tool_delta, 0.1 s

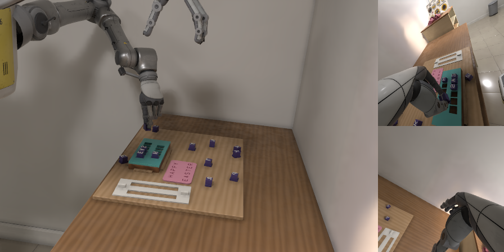R -24 110 930, 0 100 0, 96 0 -27, 104, tips 9 -10 133, 25 112 135, 7 113 135, -11 113 131. L -104 472 1340, -1 100 0, -44 -1 90, 6, tips 16 -36 134, 17 -68 135, 7 -48 68, -11 -46 60. Base. Camera 1431, 3 33 94, 100 -9 0

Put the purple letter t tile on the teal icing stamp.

R500500500500500500500 L505491501500499483494t500490497i502509497m500500500r500500500
